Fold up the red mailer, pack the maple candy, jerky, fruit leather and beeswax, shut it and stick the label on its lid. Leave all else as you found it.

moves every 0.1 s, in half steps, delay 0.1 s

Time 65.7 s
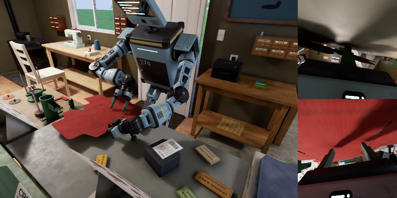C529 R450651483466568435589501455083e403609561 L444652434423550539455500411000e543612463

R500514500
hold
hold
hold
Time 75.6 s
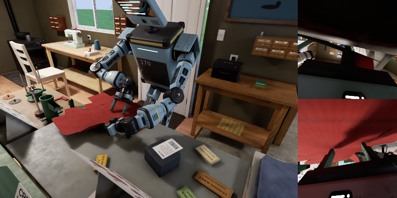C529 R450654483466565432589500455083e404611561 L437653445423541548447500415000e537615468

L480502520
L488496517504504502500
L493488515503506503500
L499480513504508506500
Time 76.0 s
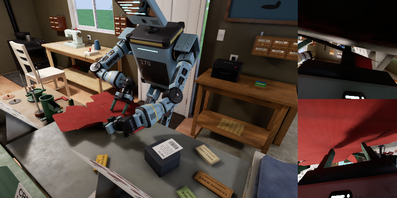C529 R450654483465565432589501455083e404611561 L435652448423541549447500415000e536616469

L501476513504510506500
L502478516505512504500
L503478517505512504500
L503480517505512504500
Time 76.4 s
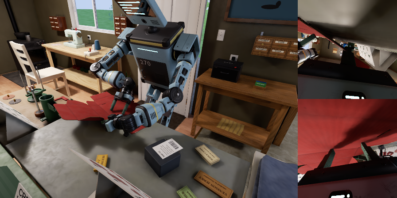C529 R450654483466565432589500455083e404611562 L436648449424537554442500419000e536615468

L505482518505514504500
L505482518505514504500
L505484518505512504500
L501490513503508503500
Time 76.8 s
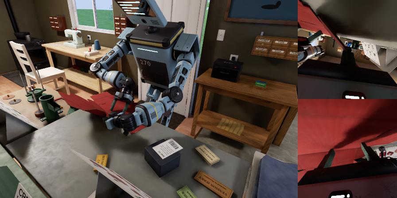C529 R450654483466565432589500455083e404611562 L438643451428534561435500424000e535614467

L496496509
hold
hold
L500490511491504509500
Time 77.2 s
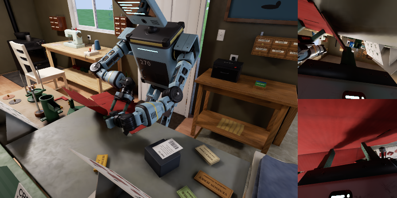C529 R450654483466565432589500455083e404611562 L439642452430533563433500426000e535613467

L504484515482508516500e530512496
L507480518478512519500
L510482517478514521500
L510484517479514521500
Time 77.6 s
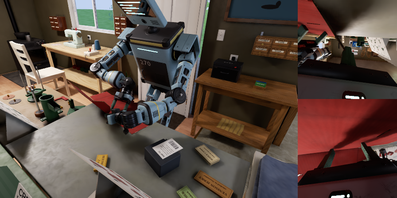C529 R450654483466565432589500455083e404611562 L441639454430534563430482431000e540615466

L510484517479514521500
L510486517479516521500
L512486518479516521500
L512488518479516521500
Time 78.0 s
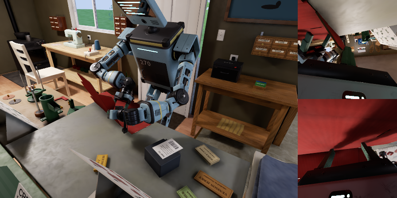C529 R450654483466565432589500455083e404611562 L444637457431533564428461443000e544617466

L512490518479516521500
L513490519481516522500
L515490520481514522500
L515492520481514522500
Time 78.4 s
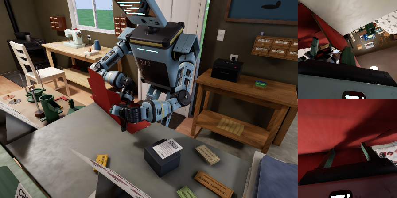C529 R450654483466565432589500455083e404611561 L448635460433533566430441459000e547619467

L515492520481514522500
L515494520479514521500
L515496520479512521500
L515500520481512522500e524508504
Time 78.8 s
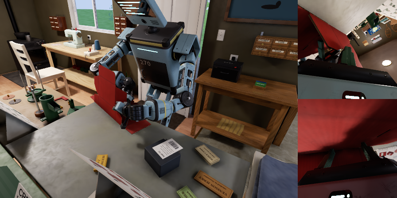C529 R450654483466565432589500455083e404611561 L451634464434534567438425476000e552621468

L516502518482512520500
L516504518482512520500
L515504520482510520500
L510502513490506513500
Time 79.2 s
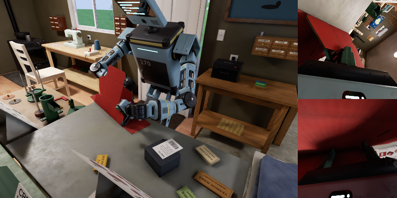C529 R450654483466565432589500455083e404611561 L455635467434533567449414492000e557623469

L501500507498504505500
hold
hold
L505504509492506507500
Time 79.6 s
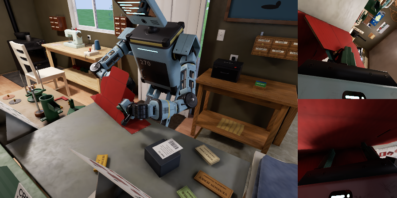C529 R450654483466565432589500455083e404611562 L456635468433533567453412496000e558624470

L512506516484510517500
L516510518479510521500
L514510517482510520500
L510508513490508513500
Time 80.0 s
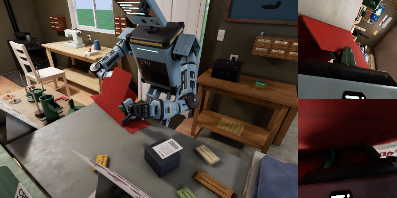C529 R450654483466565432589500455083e404611561 L458636471433533566464407510000e561626471

hold
hold
hold
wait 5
L497502501505500494500
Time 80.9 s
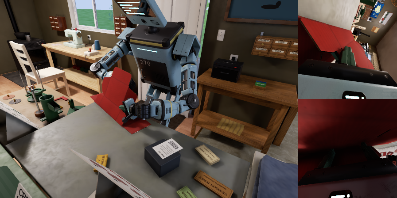C529 R450654483466565432589500455083e404611561 L459636471432532566468406513000e562627472

L494500495510498487500
L488498488516496483500
L485496485520494480500
L484498482521492479500
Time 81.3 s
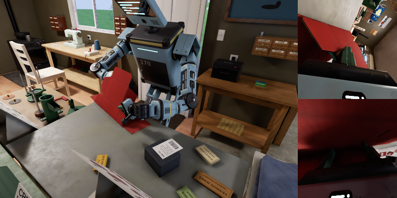C529 R450654483466565432589500455083e404611562 L457636469433532567460409504000e560626471

L485498480518492480500
L488498482518492480500
L488498484518494480500
L487498485520494480500
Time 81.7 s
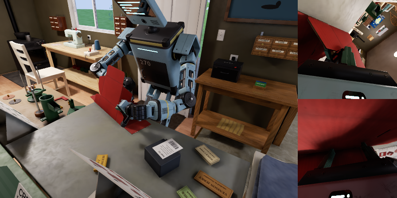C529 R450654483466565432589500455083e404611561 L455635466434533568446417488000e556623469

L487498485520492480500
L488500484518492480500
L488500482518494480500
L490504483518494480500
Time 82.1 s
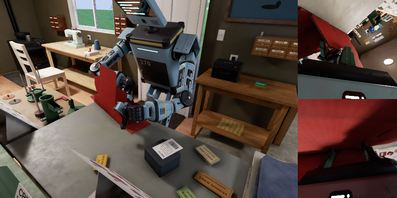C529 R450654483466565432589500455083e404611561 L452634463436533569435428474000e551620467

L490506483518492480500
L491506481518492480500
L490504478518492480500
L490506478516492479500
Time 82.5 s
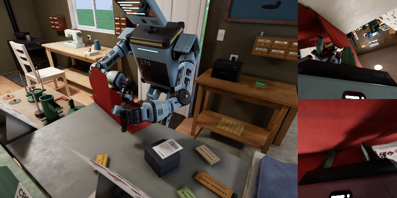C529 R450654483466565432589500455083e404611561 L450635459437533570427444461000e547617466

L491506481516492479500
L491508481516492479500
L491508481518492480500
L492508479519492478500
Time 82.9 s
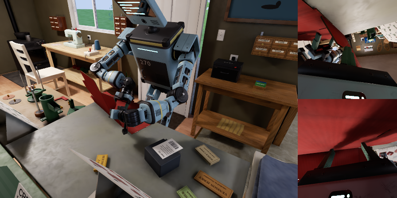C529 R450654483466565432589500455083e404611561 L448636455438534571422462450000e542614465

L492508479517492477500
L492510479514492478500
L495512478514490478500
L496512479514490478500
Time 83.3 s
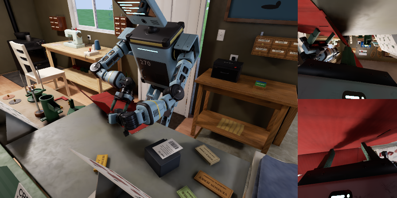C529 R450654483466565432589500455083e404611561 L447637451439535571421482442000e536609464

L498512479513490480500
L497508483510492483500
L497506488506496487500
L499504493502498495500
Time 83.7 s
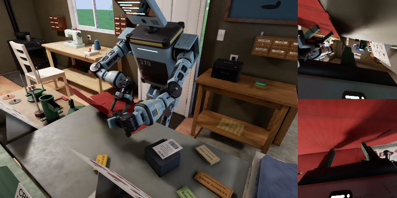C529 R450654483466565432589500455083e404611561 L447639447440537571423499436000e532605463

hold
L499502497
hold
hold
hold
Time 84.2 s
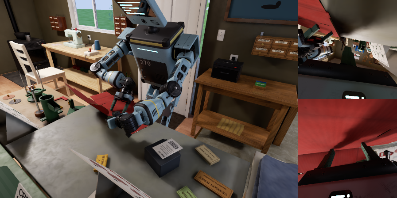C529 R450654483466565432589500455083e404611562 L447639447440538571424500435000e531604463

hold
hold
hold
L497504497
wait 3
L508502488500496500500
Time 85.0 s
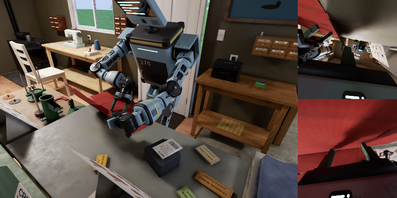C529 R450654483466565432589500455083e404611561 L447639446440538571424500435000e530604463

L519504478499492497500
L531508466497486497500
L538510460497484497500e559514487
L542516464497484497500
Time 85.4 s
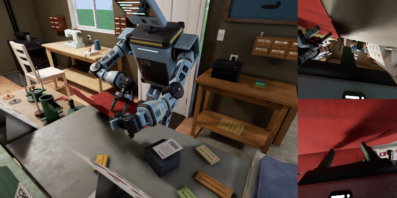C529 R450654483466565432589500455083e404611562 L450640442436540566428500431000e537606462

L544518476496484494500
L547522484496484494500
L547520484496484494500
L538518489495488496500
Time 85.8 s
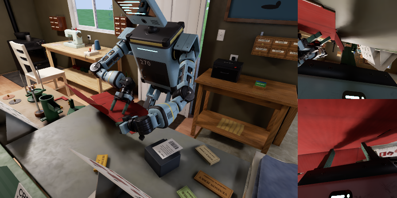C529 R450654483466565432589500455083e404611562 L460643437430544557437500422000e552611460

L523512493497492497500
L510508498
hold
L499502497
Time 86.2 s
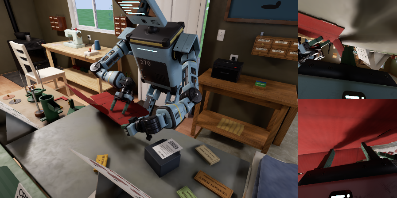C529 R450654483466565432589500455083e404611562 L467646435428547551442500418000e561614461

hold
R498528504
R504528502508498497500
R508526497508494497500
R513526495506492496500
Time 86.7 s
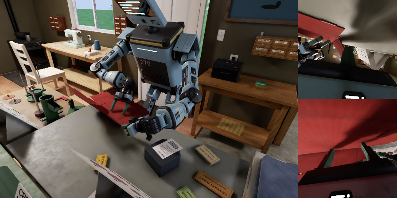C529 R451654482467565432590500456083e404611561 L467646435428547551442500418000e561614461

R517524492506490496500
R518526493506490496500
R517526490506490496500
R519526491508488497500
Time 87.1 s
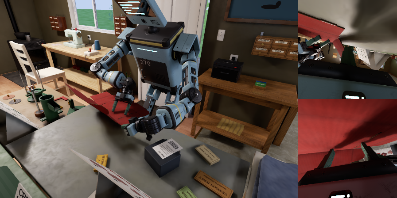C529 R454654480472565429593500463083e405610560 L467646435428547551442500418000e561614461

R519526491506488496500
R520524489505488498500
R519526491505488498500
R519526491506490496500
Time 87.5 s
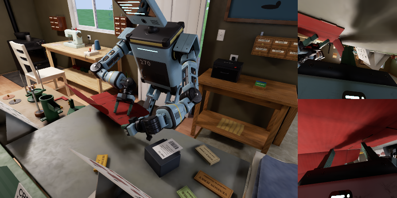C529 R458654477478565427596500471083e405610559 L467646435428547551442500418000e560614461

R518526493508490497500
R513526495506492496500
R508526497506494496500
hold
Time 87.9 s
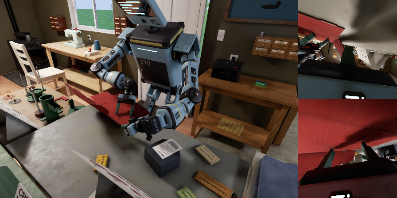C529 R462654475483565426597500478083e406609557 L467646435428547551442500418000e561614461

hold
hold
L505500504495502496540
L512500512491506490540
L520500520487508485540
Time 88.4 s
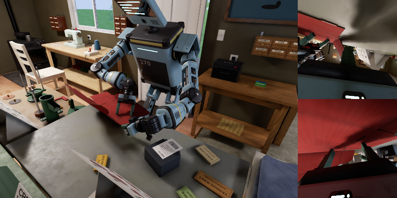C529 R462654475484565426598500479083e406609557 L467645436429549551442500419000e561613461

L522500523486510483540
L526498525485512480540
L526498525485512480540
L524498524484512482540
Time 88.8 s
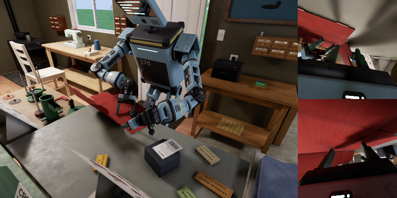C529 R462654475484565426598500479083e406609557 L472645441440563549436499423055e567611459

L524498524484512482540e518478488
L527500523483512479500
L528502521483512479500
L523514521482510481500
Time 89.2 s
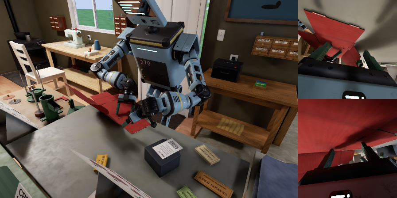C529 R462654475484565426598500479083e406609557 L478644447454577545429499429110e571607457

L517524521481508483500
L514534522482506481500
L513536521481504483500
L508530517484502486500
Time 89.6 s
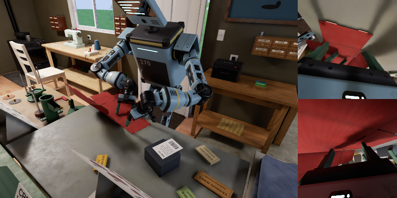C529 R462654475484565426598500479083e406609557 L483649452469588536425500434110e573605457

L504522511491502491500
L500512504495502496500
hold
hold
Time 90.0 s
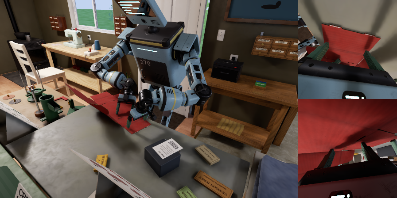C529 R462654475484565426598500479083e406609557 L484654455475593528424500435110e572606457

hold
L499506497
L499512497
L498516499
L498516499
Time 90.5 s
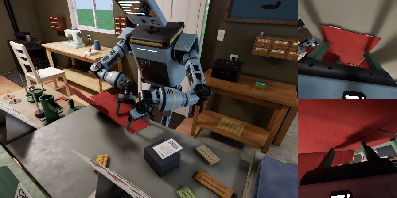C529 R462654475484565426598500479083e406609557 L484655454476593528424500435110e572606457

L498522499
L498528499
L498532499
L498536499
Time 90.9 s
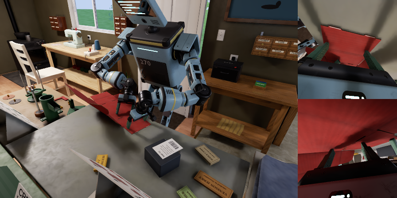C529 R462654475484565426598500479083e406609557 L484655454476593529424500435110e572607457

hold
L498538499
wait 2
R497502507508500497460
R494480513506502496460
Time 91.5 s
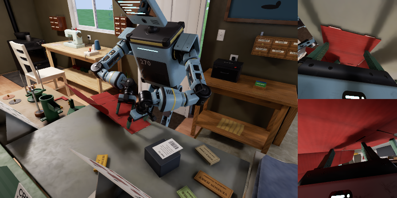C529 R462654476484565426598500479083e406609557 L484655454476593529424500435110e572607457

R487458514504504491460e477480507
R479454523505508485460
R468470532504512476460
R461482537505516469467e459492556
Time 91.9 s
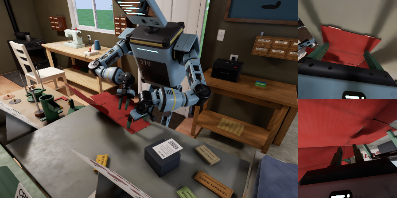C529 R459646481486569429596493475026e402606560 L484655454476593529424500435110e572607457

R460488541506518468500
R460490541505516469500
R459492543505516469500
R457490542506518468500e466484572
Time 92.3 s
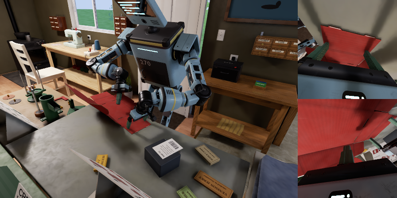C529 R451643491495573432588472462000e393605573 L484655454476593529424500435110e572607457

R458488540506518468500
R460486537504516467500
R460492535506516468500
R460496530507518470500
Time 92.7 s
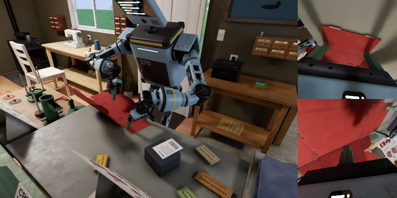C529 R442640501505576435572453450000e386602590 L484655454476593529424500435110e572607457

R464500521507520470500
R467502516509520469500
R466502513509520469500e490476542
R466502513507520470500
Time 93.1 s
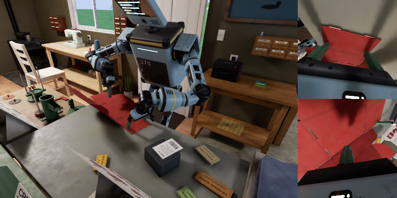C529 R435639506513578438552441437000e384598603 L484655454476593529424500435110e572607457

R466504513509518471500
R466504513509518471500
R466502513509520471500
R467502516509520471500
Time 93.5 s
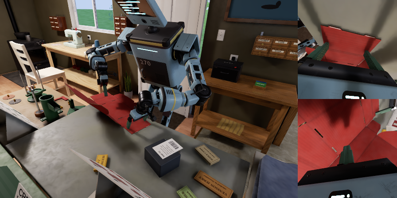C529 R427639510521577440528436428000e383593611 L484655454476593529424500435110e572607457

R467500514507520470500
R466500513508520468500
R466500513509520469500
R466500513509518471500
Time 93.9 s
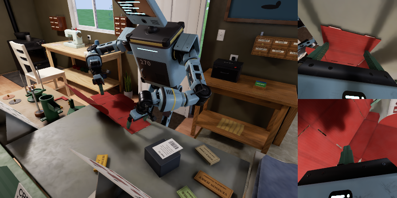C529 R420638514530575440501437422000e383589620 L484655454476593529424500435110e572607457

R466502513509518471500
R464502512509520471500
R465500510507520470500
R466500511507520470500
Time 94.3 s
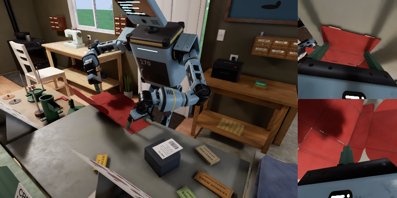C529 R413638518537571440476445420000e383586626 L484655454476593529424500435110e572607457

R466500511509520469500
R464500512509518469500
R464502508509518471500
R462506501509518471500
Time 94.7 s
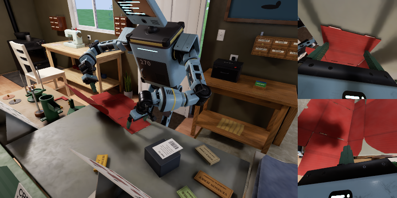C529 R406637521544565438453458423000e384585630 L484655454476593529424500435110e572607457

R458514486508514468500
R456522471508512467500
R456526465509512465500e496532455
R457524463508510467500
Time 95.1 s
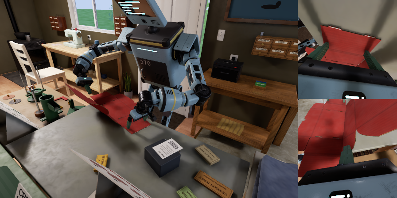C529 R397640518552557436436477427000e384588627 L484655454476593529424500435110e572607457

R455524463508510467500
R457526463510510467500
R467520470507508475500
R480514480505506485500
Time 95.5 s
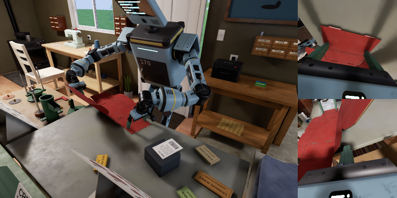C529 R388645511561547436428498431000e384596615 L484655454476593529424500435110e572606457

R490510489503504493500
hold
hold
hold
hold
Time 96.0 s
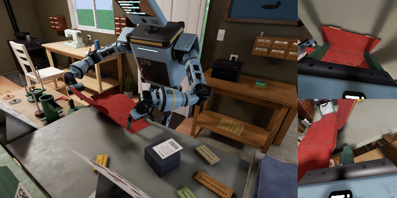C529 R387646510562544435426503432000e385599611 L484655454476593529424500435110e572606457

hold
R496506494
R494508493
hold
hold
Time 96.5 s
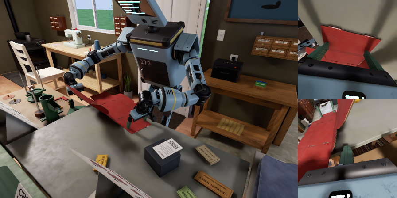C529 R386646509561545435426503433000e385599611 L484655454476593529424500435110e572606457

hold
R509500484496498498500
R519498473493496497500
R527498464490492493500
R532498457488490492500
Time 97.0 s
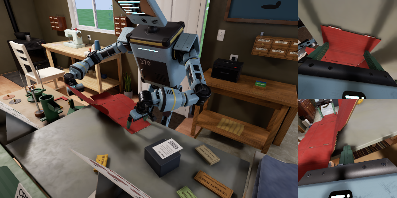C529 R388646507563542435427502431000e385600609 L484655454476593529424500435110e572606457

R536498453489492491500
R536500455491494491500
R537502457493494492500e508516468
R536502459493496492500
